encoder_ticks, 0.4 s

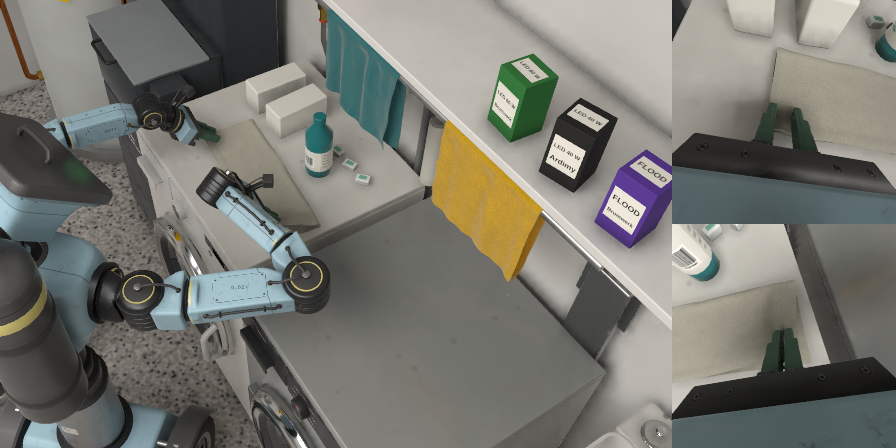R joints 99 77 -86 136 63 -108 102, 374 -404 57, 39 -47 -79, -77 -64 1, 4. L joints 90 -7 -90 45 -92 43 2, 642 -163 25, 47 -57 -68, -77 -64 0, 21. Torso joints 116. Camera -727 -746 1422, 63 11 -77, 21 -98 3
3169,2923,1066,3596,2767,822,3204,4,3071,1968,1029,2555,1005,2535,2069,21,116

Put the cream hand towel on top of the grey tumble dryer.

3169,2923,1066,3596,2767,822,3203,5,3090,1985,1035,2579,1009,2550,2079,21,116
